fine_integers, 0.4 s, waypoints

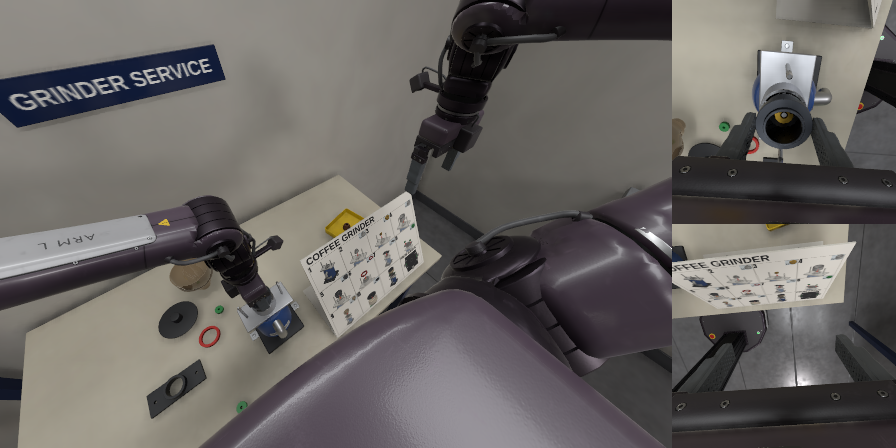R 283 -427 464, 0 0 -100, 0 -100 0, 110. L 405 -32 208, 0 1 -100, -100 -1 0, 60. Base. Camera 115 -50 751, 50 -39 -77, -62 -79 0
28339,-42677,46377,-31396,4,33,11000,40522,-3166,20800,-22285,22081,115,5952,0,0,0

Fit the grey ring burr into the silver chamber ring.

28341,-42689,46372,-31398,3,33,11000,40557,-3084,18968,-22278,22081,112,4974,1,-6,0
